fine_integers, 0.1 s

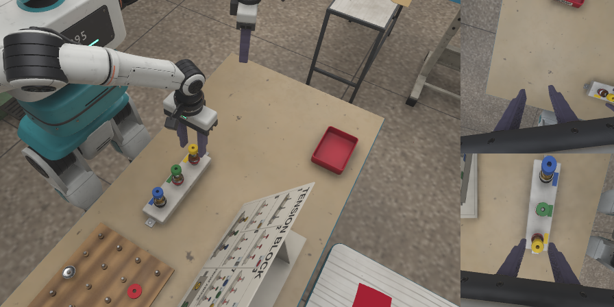R 405 68 95, 0 0 -100, -100 -6 0, 49. L 374 351 219, 0 0 -100, 49 -87 0, 50. Base. Camera 801 -361 915, -30 48 -83, 82 58 3
40539,6821,9461,22856,-21507,-6,4899,37413,35146,21907,30400,7884,-9,5001,0,0,0

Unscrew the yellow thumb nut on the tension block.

40467,6894,8830,22144,-22237,-5,4619,37403,35150,21929,30400,7883,-8,5001,-27,-1,1
